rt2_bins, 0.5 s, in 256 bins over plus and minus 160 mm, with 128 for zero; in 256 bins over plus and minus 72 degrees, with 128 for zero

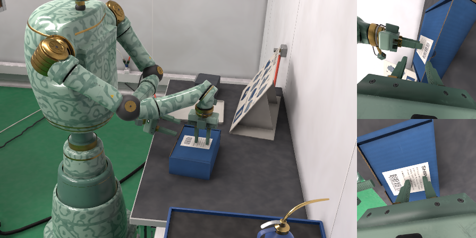R 541 -32 941, -1 0 -100, 100 5 -1, 32. L 427 -15 965, 98 5 -22, -21 -3 -98, 48. Base. Camera 864 -1487 1912, -24 83 -51, 96 29 3

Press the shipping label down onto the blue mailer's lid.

0 96 126 119 128 128 128 181 123 215 153 128 127 128 116 128 128 128
